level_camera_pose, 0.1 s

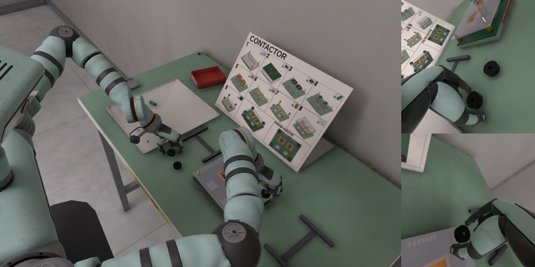R 182 730 503, 0 100 0, 95 0 -32, 26, tips 13 13 104, 13 66 106, 6 36 62. L -98 774 697, 0 100 0, -100 0 -2, 26, tips 13 -13 105, 12 -66 106, 5 -37 62. Base. Camera 1647, 0 70 71, 100 0 0
R546683376500600500595500468026t500500500i500500500m500500500 L476693424500600500400500498026t500500500i500500500m500500500 B500500500

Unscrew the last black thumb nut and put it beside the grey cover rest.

R546682376499600500595500468018t500505500i500494500m500500499 L476693424500600500400500498025i500501500
